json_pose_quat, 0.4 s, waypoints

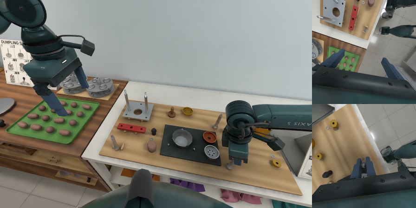R 287 -312 88, -18 -30 -94, -86 51 0, 14. L 418 201 302, 1 0 -100, -99 17 -1, 110. Base. Camera 112 -7 538, 73 -7 -68, -9 -100 0
{"right": {"position": [0.287, -0.312, 0.088], "rotation": [0.155, 0.485, -0.856, 0.087], "gripper": 0.014}, "left": {"position": [0.418, 0.201, 0.302], "rotation": [0.003, -0.644, 0.765, -0.002], "gripper": 0.110}, "base": [0.000, 0.000, 0.000]}

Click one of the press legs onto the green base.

{"right": {"position": [0.287, -0.312, 0.113], "gripper": 0.008}}
